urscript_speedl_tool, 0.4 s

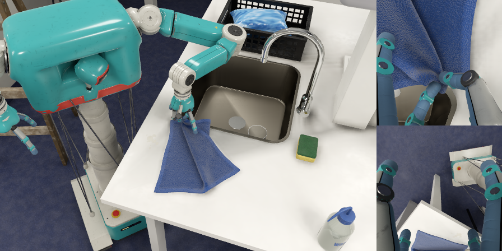R -481 759 620, 0 100 1, 46 0 89, 126, tips 0 -73 123, 72 0 123, 0 72 123, -72 0 123. L -23 982 907, -1 100 0, -80 -1 -60, 1, tips 0 9 121, 76 0 122, 0 -6 120, -76 0 122. Camera 1923, 0 75 67, 100 0 0

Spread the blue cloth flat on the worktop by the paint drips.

speedl(in_tool([0.000, 0.000, 0.000, 0.00, 0.00, 0.00]), a=5) # right
rq_move(0) # right
set_thumb([0.000, 0.000, 0.000]) # right
set_index([0.000, 0.000, 0.000]) # right
set_middle([0.000, 0.000, 0.000]) # right
set_ring([0.000, 0.000, 0.000]) # right
speedl(in_tool([-0.004, 0.004, 0.012, 0.00, 0.00, 0.00]), a=5) # left
rq_move(255) # left
set_thumb([0.000, 0.012, 0.005]) # left
set_index([0.009, 0.000, -0.005]) # left
set_middle([0.000, -0.015, 0.009]) # left
set_ring([-0.008, 0.000, -0.003]) # left
